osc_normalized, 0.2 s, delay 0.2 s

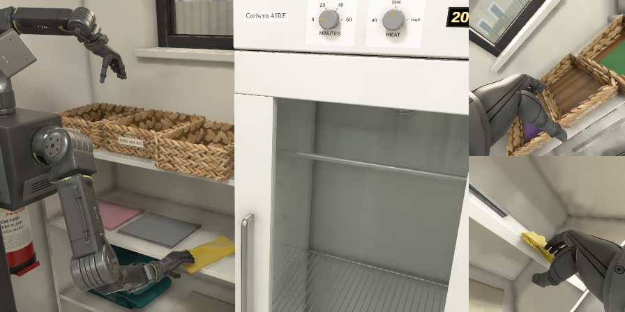R 381 -328 854, 68 -20 -71, 68 -20 71, 53, tips 13 9 105, 18 74 105, 3 74 105, -11 72 102, -23 73 92. L 406 -66 1473, 0 0 -100, -100 0 0, 81, tips 13 10 103, 18 -89 104, 3 -90 105, -11 -90 102, -24 -88 86. Camera -674 -1108 1685, 83 46 -32, 48 -88 -1

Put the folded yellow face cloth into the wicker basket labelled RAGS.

[0.005, 0.003, 0.013, 0.000, 0.000, 0.000, -0.04, 0.000, -0.025, 0.005, 0.000, 0.000, 0.000, 0.000, -0.011, 0.007, 0.000, -0.012, 0.000, 0.000, -0.009, 0.000, 0.000, 0.000, 0.000, 0.000, 0.000, 0.000, -1.00, 0.000, 0.000, 0.000, 0.000, 0.000, 0.000, 0.000, 0.000, 0.000, 0.000, 0.000, 0.000, 0.000, 0.000, 0.000]
